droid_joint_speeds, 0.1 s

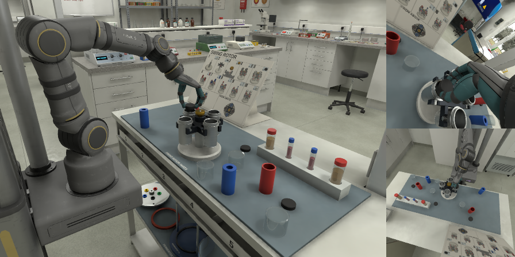R joints -27 -21 -16 126 -36 49 54, 409 -2 161, 0 0 -100, 90 -43 0, 29, tips 13 19 104, 18 61 105, 3 60 105. Torso joints 502. Base. Camera -64 -711 462, 51 75 -42, 83 -56 1

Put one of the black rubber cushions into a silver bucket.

[0.01, -0.01, 0.00, 0.02, -0.01, -0.02, 0.01, 0.83, -0.005, -0.012, 0.001, 0.002, 0.011, 0.004, 0.000, 0.000, 0.000, 0.000, 0.000, 0.000, 0.00]
